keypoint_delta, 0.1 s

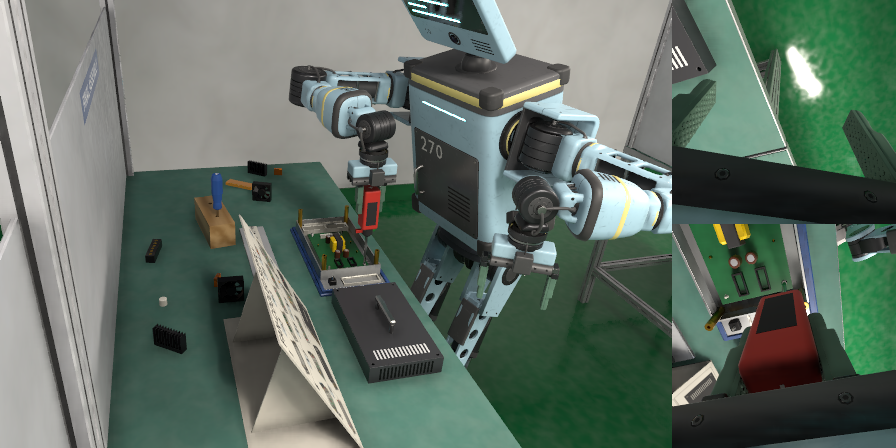R 118 616 1274, 1 100 1, 96 -1 29, 42. L 380 622 920, 0 100 -1, 97 0 -24, 110. Base. Camera 806, 3 46 89, 100 -6 0

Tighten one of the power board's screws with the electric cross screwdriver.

R500505500510499502491499496 L500500500 B500500500
